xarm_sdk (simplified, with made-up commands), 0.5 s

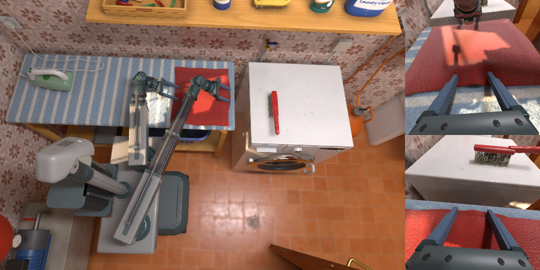R 518 598 17, 80 1 -61, 1 -100 -1, 70. L 198 599 20, 80 0 -59, 0 -100 0, 70. Camera 348 -144 1400, 1 33 -95, 100 3 2
right.set_servo_cartesian([518.3, 598.0, 17.5, -179.3, -52.7, -0.2])
right.set_gripper_position(749)
left.set_servo_cartesian([198.4, 598.8, 20.1, -179.9, -53.5, -0.3])
left.set_gripper_position(746)

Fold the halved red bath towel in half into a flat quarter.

right.set_servo_cartesian([518.3, 598.0, 15.4, -180.6, -52.5, 1.2])
right.set_gripper_position(446)
left.set_servo_cartesian([199.2, 599.9, 17.8, -181.2, -53.2, 1.1])
left.set_gripper_position(478)
